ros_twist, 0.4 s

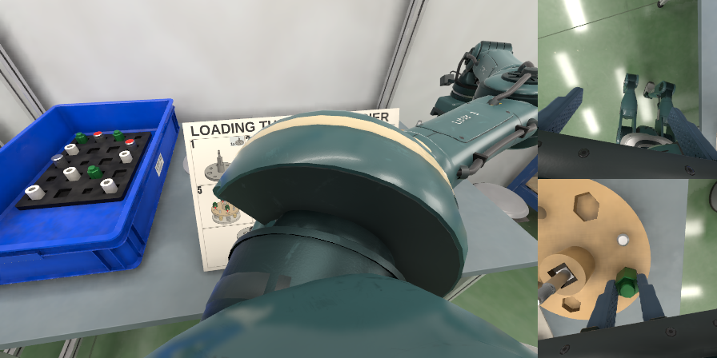R -222 -754 119, 0 -1 -100, -84 -55 0, 26. L 353 220 407, 0 0 -100, 0 -100 0, 110. Base. Head -72 42. Camera 55 -80 475, 23 -71 -67, -95 -31 0

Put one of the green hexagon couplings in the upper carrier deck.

right_twist: {linear: {x: -0.001, y: 0.000, z: -0.021}, angular: {x: 0.00, y: 0.00, z: 0.00}}
right_gripper: {position: 0.000}
left_twist: {linear: {x: 0.000, y: 0.000, z: 0.000}, angular: {x: 0.00, y: 0.00, z: 0.00}}
left_gripper: {position: 0.110}
cmd_vel: {linear: {x: 0.000, y: 0.000}, angular: {z: 0.000}}
head: {pan: 0.00, tilt: 0.00}
